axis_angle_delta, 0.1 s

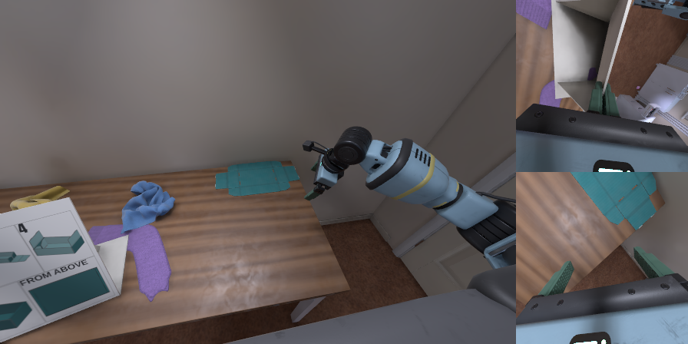R 547 -264 159, 34 14 -93, 84 -48 24, 110. L 442 585 253, -48 -9 -87, -85 -19 49, 3. Base. Camera 173 -13 586, 72 -12 -68, -17 -99 0

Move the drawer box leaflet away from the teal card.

right position: 1.6 4.4 0.8; rotation: -0.54 -0.41 0.74 10.9
left position: 0.0 0.0 0.1; rotation: -0.35 0.93 0.02 0.2; gripper: 0.0
base: 0.0 0.0 0.0
